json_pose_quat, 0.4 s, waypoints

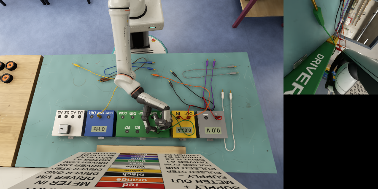R 851 72 77, 96 -1 -28, 1 100 -1, 0, tips 25 51 154, 26 82 157, 9 62 105, -14 57 94, -30 56 84. Base. Camera 896 23 774, -32 -2 -95, 7 100 -5
{"arm": {"position": [0.851, 0.072, 0.077], "rotation": [0.600, -0.001, 0.800, -0.006], "gripper": 0.000, "thumb": [0.025, 0.051, 0.154], "index": [0.026, 0.082, 0.157], "middle": [0.009, 0.062, 0.105], "ring": [-0.014, 0.057, 0.094], "little": [-0.030, 0.056, 0.084]}, "base": [0.000, 0.000, 0.000]}

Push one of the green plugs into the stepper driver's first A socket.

{"arm": {"thumb": [0.025, 0.056, 0.154], "index": [0.026, 0.078, 0.156], "little": [-0.031, 0.056, 0.083]}, "base": [0.000, -0.001, 0.000]}
